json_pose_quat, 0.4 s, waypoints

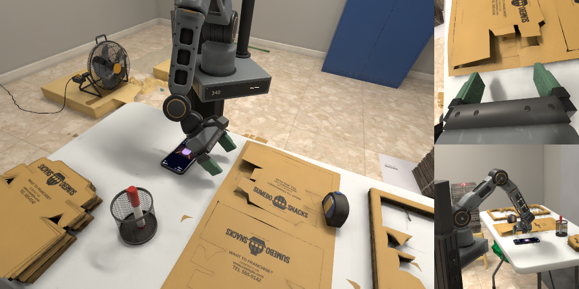R 514 -153 39, 52 53 -67, 71 -71 -2, 94. Camera 946 -367 514, -68 31 -66, 35 93 7
{"arm": {"position": [0.514, -0.153, 0.039], "rotation": [0.163, -0.845, -0.347, -0.373], "gripper": 0.094}}

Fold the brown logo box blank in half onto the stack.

{"arm": {"position": [0.533, -0.140, 0.026], "rotation": [0.155, -0.837, -0.453, -0.266]}}
